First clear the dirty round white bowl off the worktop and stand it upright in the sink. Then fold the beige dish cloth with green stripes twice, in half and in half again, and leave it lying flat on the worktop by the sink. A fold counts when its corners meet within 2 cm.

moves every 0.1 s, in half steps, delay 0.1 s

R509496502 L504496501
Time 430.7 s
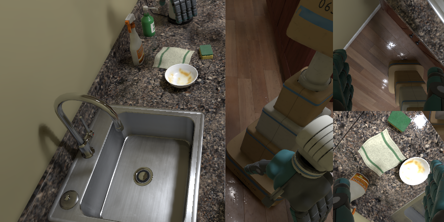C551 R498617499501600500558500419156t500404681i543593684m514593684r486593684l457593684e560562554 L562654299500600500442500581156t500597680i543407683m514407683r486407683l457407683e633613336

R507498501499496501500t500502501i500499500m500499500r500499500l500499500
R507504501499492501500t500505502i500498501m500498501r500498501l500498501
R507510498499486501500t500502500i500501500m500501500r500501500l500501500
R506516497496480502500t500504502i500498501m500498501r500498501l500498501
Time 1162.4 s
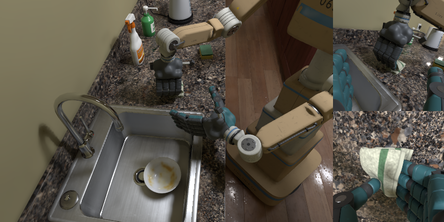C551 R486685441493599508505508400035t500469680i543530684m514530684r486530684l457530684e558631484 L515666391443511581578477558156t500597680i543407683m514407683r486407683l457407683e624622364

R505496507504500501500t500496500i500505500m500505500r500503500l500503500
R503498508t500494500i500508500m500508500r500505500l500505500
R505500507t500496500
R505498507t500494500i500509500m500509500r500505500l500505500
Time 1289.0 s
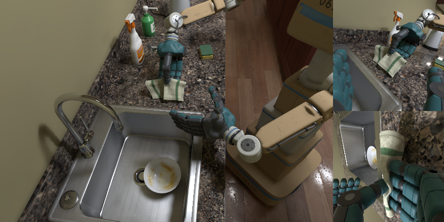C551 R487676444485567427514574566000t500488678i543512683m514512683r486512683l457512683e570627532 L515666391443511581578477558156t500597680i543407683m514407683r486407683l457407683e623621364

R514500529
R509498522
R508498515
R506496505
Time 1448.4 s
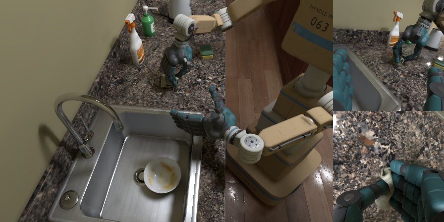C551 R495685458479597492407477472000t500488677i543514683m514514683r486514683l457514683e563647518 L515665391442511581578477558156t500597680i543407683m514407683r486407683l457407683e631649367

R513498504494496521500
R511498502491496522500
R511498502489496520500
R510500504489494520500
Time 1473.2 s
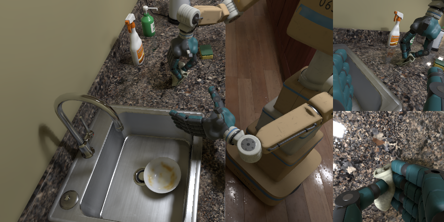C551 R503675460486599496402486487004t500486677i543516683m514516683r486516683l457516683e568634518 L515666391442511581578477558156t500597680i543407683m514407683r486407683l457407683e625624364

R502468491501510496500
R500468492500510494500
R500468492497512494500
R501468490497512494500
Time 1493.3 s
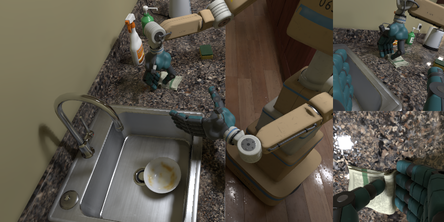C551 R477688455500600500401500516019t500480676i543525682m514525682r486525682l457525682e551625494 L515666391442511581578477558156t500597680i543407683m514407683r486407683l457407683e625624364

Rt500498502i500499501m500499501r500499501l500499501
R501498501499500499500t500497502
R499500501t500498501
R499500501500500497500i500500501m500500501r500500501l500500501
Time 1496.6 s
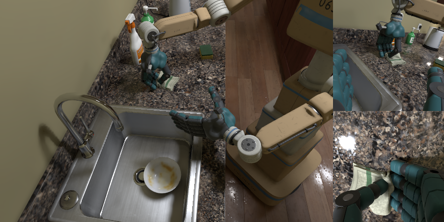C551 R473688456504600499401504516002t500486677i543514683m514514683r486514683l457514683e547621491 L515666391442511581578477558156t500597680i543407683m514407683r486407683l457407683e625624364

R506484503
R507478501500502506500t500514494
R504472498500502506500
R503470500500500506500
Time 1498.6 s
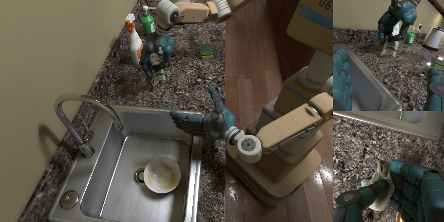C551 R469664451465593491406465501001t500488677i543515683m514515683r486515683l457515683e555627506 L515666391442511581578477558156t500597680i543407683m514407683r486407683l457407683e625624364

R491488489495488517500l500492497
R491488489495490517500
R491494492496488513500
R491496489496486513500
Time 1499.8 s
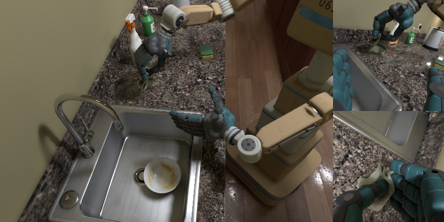C551 R462663443446579471425439476000t500488677i543514683m514514683r486514683l457514683e561631513 L515666391442511581578477558156t500597680i543407683m514407683r486407683l457407683e625624364

R501502490499486510500
R501500493498488509500
R501500493499490507500
R501500496499494504500
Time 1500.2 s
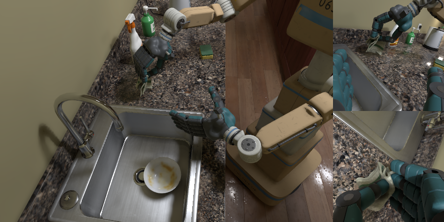C551 R461664442444575465431434470000t500488677i543514683m514514683r486514683l457514683e563631515 L515666391442511581578477558156t500597680i543407683m514407683r486407683l457407683e625624364

R503498497
hold
hold
hold
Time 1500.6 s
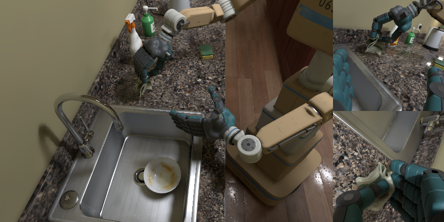C551 R461665441444574464432434470000t500488677i543514683m514514683r486514683l457514683e563632515 L515666391442511581578477558156t500597680i543407683m514407683r486407683l457407683e625624364

hold
hold
R503496500501498501500
hold
hold
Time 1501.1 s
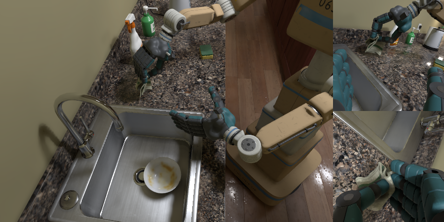C551 R461665441444574464432433469000t500488677i543514683m514514683r486514683l457514683e563632515 L515666391442511581578477558156t500597680i543407683m514407683r486407683l457407683e625624364

hold
hold
hold
hold
R504498501499500501500
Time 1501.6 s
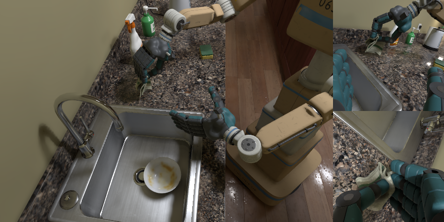C551 R461665441444574464432433469000t500488677i543514683m514514683r486514683l457514683e563632515 L515666391442511581578477558156t500597680i543407683m514407683r486407683l457407683e625624364

R506502500
R507508501499498504500
R509512502499498507500
R512516505499498507500
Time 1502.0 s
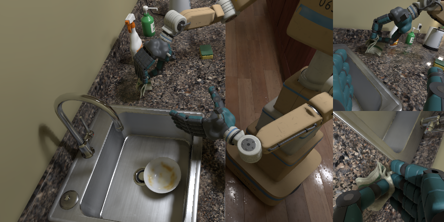C551 R461666441443573463433432469000t500488677i543514683m514514683r486514683l457514683e565633515 L515666391442511581578477558156t500597680i543407683m514407683r486407683l457407683e625624364

R512518508497498506500
R513518509497498506500
R513516509499498507500
R513510507499498507500
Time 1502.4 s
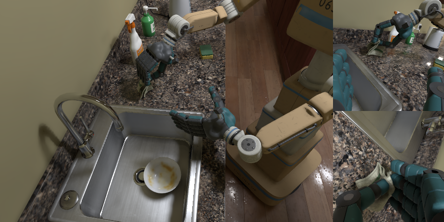C551 R463671443440570461437429469000t500488677i543514683m514514683r486514683l457514683e570636518 L515666391442511581578477558156t500597680i543407683m514407683r486407683l457407683e625624364

R514508508
R514506508
R514506508499500501500
R519504509
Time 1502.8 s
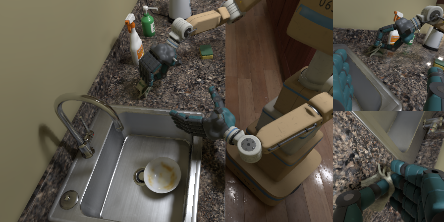C551 R465674444439568460439427469000t500488677i543514683m514514683r486514683l457514683e573637520 L515666391442511581578477558156t500597680i543407683m514407683r486407683l457407683e625624364

R520502511
R520498511
R522498512
R522498512500500503500
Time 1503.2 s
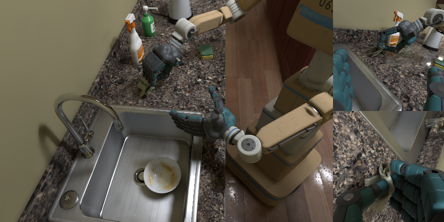C551 R469675447438568460439427470000t500488677i543514683m514514683r486514683l457514683e576637523 L515666391442511581578477558156t500597680i543407683m514407683r486407683l457407683e625624364

R522502512
R522500509
R525500512
R525500512
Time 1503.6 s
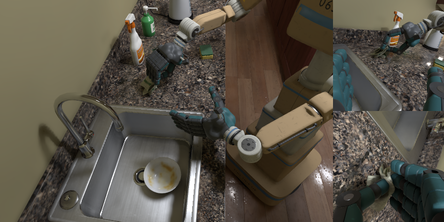C551 R473676449437567460440426470000t500488677i543514683m514514683r486514683l457514683e580638527 L515666391442511581578477558156t500597680i543407683m514407683r486407683l457407683e625624364

R523502513
R522502512
R520506513
R519504512
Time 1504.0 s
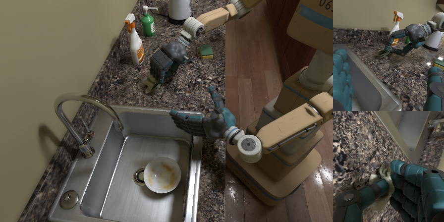C551 R477677452437567460440426470000t500488677i543514683m514514683r486514683l457514683e584638531 L515666391442511581578477558156t500597680i543407683m514407683r486407683l457407683e625624364

R519504512
R520506511
R522508509
R520508508500498500500
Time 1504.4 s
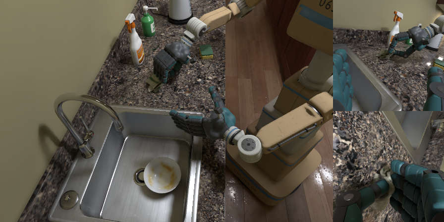C551 R481679454437567460440426470000t500488677i543514683m514514683r486514683l457514683e587638534 L515666391442511581578477558156t500597680i543407683m514407683r486407683l457407683e625624364

R519506509
R517506511
R517508511
R519508509503500500500
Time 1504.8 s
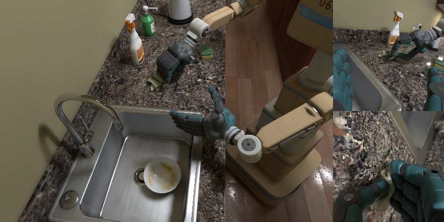C551 R485681457438567460440426470000t500488677i543514683m514514683r486514683l457514683e591638536 L515666391442511581578477558156t500597680i543407683m514407683r486407683l457407683e625624364

R520508511
R520506511
R520508511500498500500
R517506511
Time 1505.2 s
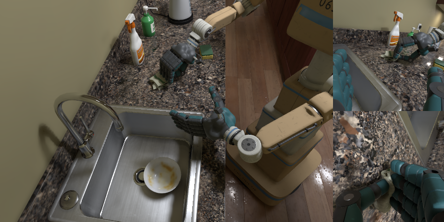C551 R488684459438568461440426469000t500488677i543514683m514514683r486514683l457514683e594638538 L515666391442511581578477558156t500597680i543407683m514407683r486407683l457407683e625624364

R516504509
R513502507
R510500504
hold
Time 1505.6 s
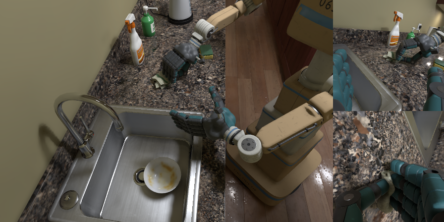C551 R491686461438568460440427468000t500488677i543514683m514514683r486514683l457514683e597638540 L515666391442511581578477558156t500597680i543407683m514407683r486407683l457407683e624624364

R504498501
hold
R503496500
hold
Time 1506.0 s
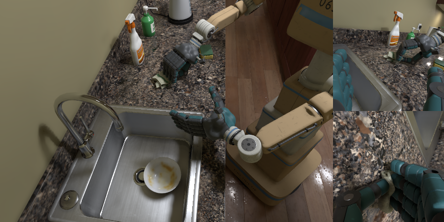C551 R492686461438568460440427468000t500488677i543514683m514514683r486514683l457514683e597638540 L515666391442511581578477558156t500597680i543407683m514407683r486407683l457407683e624624364

hold
R503490500503502497500
R504482498503504494500
R507474495504506490500
R507470495505508486500
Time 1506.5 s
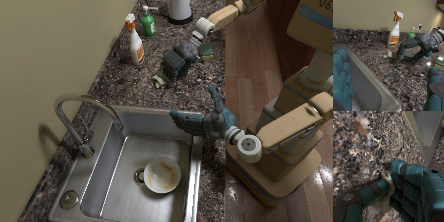C551 R492683461440571463436430469000t500488677i543514683m514514683r486514683l457514683e595637540 L515666391442511581578477558156t500597680i543407683m514407683r486407683l457407683e624624364

R504468496505510483500
R504466496506512481500
R506466497508512480500
R508464494506514479500
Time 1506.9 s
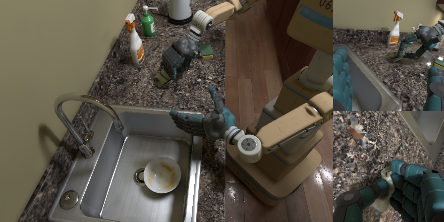C551 R493678460447579470426439472000t500488677i543514683m514514683r486514683l457514683e588635539 L515666391442511581578477558156t500597680i543407683m514407683r486407683l457407683e624624364

R508464494506514479500
R510464493506516479500t500513494
R511466491505516477500
R512466490505516477500
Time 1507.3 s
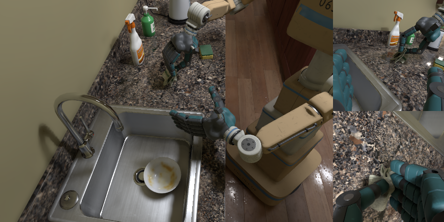C551 R495670459459589480413455480000t500488677i543514683m514514683r486514683l457514683e576632532 L515666391442511581578477558156t500597680i543407683m514407683r486407683l457407683e625624364

R512470490508516477500
R514472491508516477500
R514474491506516479500
R514474491506516479500
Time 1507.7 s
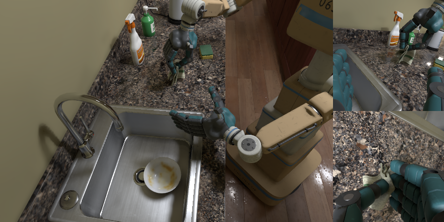C551 R497666457470595487406469488000t500488677i543514683m514514683r486514683l457514683e569631526 L515666391442511581578477558156t500597680i543407683m514407683r486407683l457407683e625624364

R514476491505518477500 L509492502
R512478492503518479500
R513484495502514480500
R514486494502512483500
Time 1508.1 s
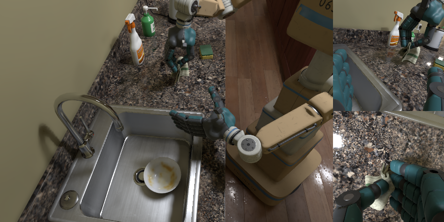C551 R500662456486599493401486500000t500488677i543514683m514514683r486514683l457514683e560628517 L515666391442511581578477558156t500597680i543407683m514407683r486407683l457407683e625624364

R513488495501510487500
R510492495500508492500
R503496500500504494500
R499500501
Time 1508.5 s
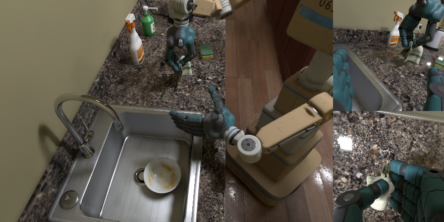C551 R501661455493600494400494506000t500488677i543514683m514514683r486514683l457514683e558627514 L515666391442511581578477558156t500597680i543407683m514407683r486407683l457407683e625624364

R494504503501502499500
R489506503501504499500
R486508503501504496500
R485510502
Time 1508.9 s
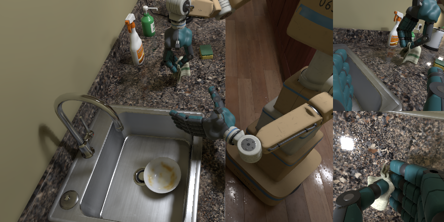C551 R499662456495600494400495508000t500488677i543514683m514514683r486514683l457514683e558627513 L515666391442511581578477558156t500597680i543407683m514407683r486407683l457407683e625624364

R483508501500502497500
R483506501501502496500
R482506502500502494500
R482508502497502494500
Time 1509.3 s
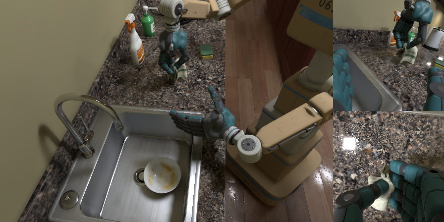C551 R494665456499600495400500509000t500488677i543514683m514514683r486514683l457514683e556626511 L515666391442511581578477558156t500597680i543407683m514407683r486407683l457407683e625624364

R482508505497500494500
R480508504497500494500
R480506501497500494500
R482506502498500496500
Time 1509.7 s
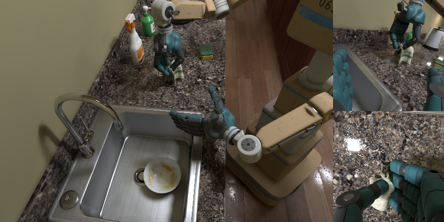C551 R489668457505600492401506509000t500488677i543513683m514513683r486514683l457513683e552623508 L515666391442511581578477559156t500597680i543407683m514407683r486407683l457407683e625624364

R480506501500500497500
R480506501500500497500
R480506501
R483506504500502500500
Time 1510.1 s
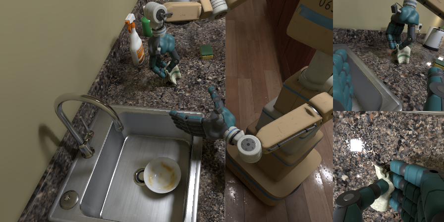C551 R484670457508599492401509509000t500487677i543513683m514513683r486513683l457513682e550621505 L515666391442511581578477559156t500597680i543407683m514407683r486407683l457407683e625624364

R483504504501500501500
R483504504503500503500
R486504501504500504500
R489504500505500507500
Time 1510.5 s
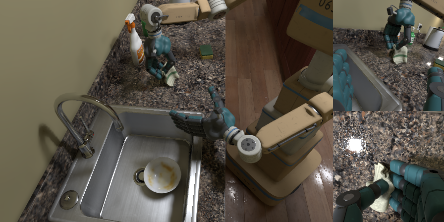C551 R480673458508599493401508509000t500487677i543513682m514513683r486513683l457513682e548620502 L515666391442511581578477558156t500597680i543407683m514407683r486407683l457407683e625624364

R494502500
R497502500
R500498500501502501500
hold
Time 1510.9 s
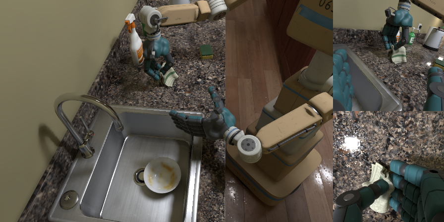C551 R477674458505600495401506509000t500488677i543513683m514513683r486513683l457513682e548620500 L515666391442511581578477558156t500597680i543407683m514407683r486407683l457407683e625624364

hold
hold
hold
R504496498502500504500
R504496498502500507500
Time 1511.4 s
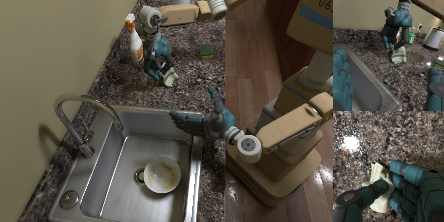C551 R478674458505600495401505510000t500488677i543513683m514513683r486513683l457513682e548620500 L515666391442511581578477558156t500597680i543407683m514407683r486407683l457407683e625624364

R506498500502500510500
R506498500503500514500
R506500500505500518500
R506500500506500520500
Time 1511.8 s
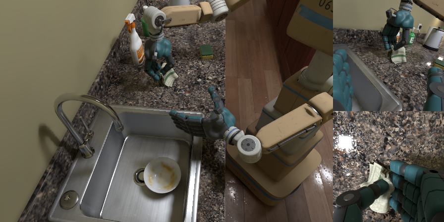C551 R478674457497600497400498509000t500488677i543513683m514513683r486513683l457513683e550623501 L515666391442511581578477558156t500597680i543407683m514407683r486407683l457407683e625624364

R506502500505502518500
R506504500504502517500
R508504500502502513500
R514504499502502507500
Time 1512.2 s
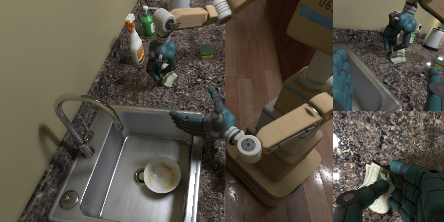C551 R478676457482598501402482510000t500488677i543514683m514514683r486514683l457513683e557629504 L515666391442511581578477558156t500597680i543407683m514407683r486407683l457407683e625624364

R518504498502500504500
R524506498500500503500
R525506499499502504500
R521506501
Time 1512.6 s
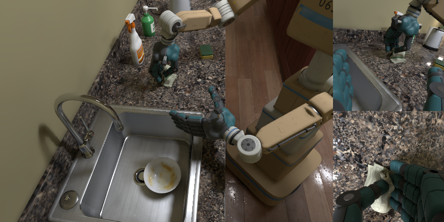C551 R481677457480598502403479510000t500488677i543514683m514514683r486514683l457514683e560632505 L515666391442511581578477558156t500597680i543407683m514407683r486407683l457407683e625624364

R518508501500502497500
R517508499500502492500
R515506498500502492500
R514504497500502492500
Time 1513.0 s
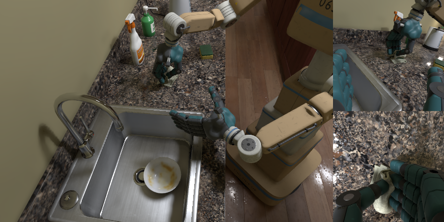C551 R485680457481598501403481512000t500488677i543514683m514514683r486514683l457514683e562634506 L515666391442511581578477558156t500597680i543407683m514407683r486407683l457407683e625624364

R511502497498502493500
R507498498498502496500
R501496501
R497494500500500497500
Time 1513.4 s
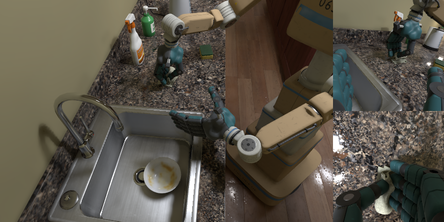C551 R487681457486599501402486513000t500488677i543514683m514514683r486514683l457514683e561633505 L515666391442511581578477558156t500597680i543407683m514407683r486407683l457407683e625624364

R493492502501500496500
R490490502500500494500
R486492503500500494500
R483494504500500494500
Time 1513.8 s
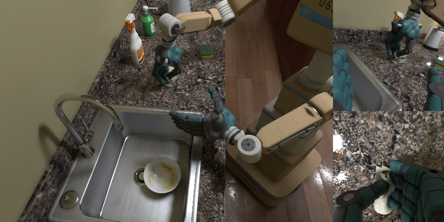C551 R485681457489599501401489513000t500488677i543514683m514514683r486514683l457514683e559631504 L515666391442511581578477558156t500597680i543407683m514407683r486407683l457407683e625624364

R483496504498500493500
R480496504498500493500
R478496504500502492500
R479496502498502490500
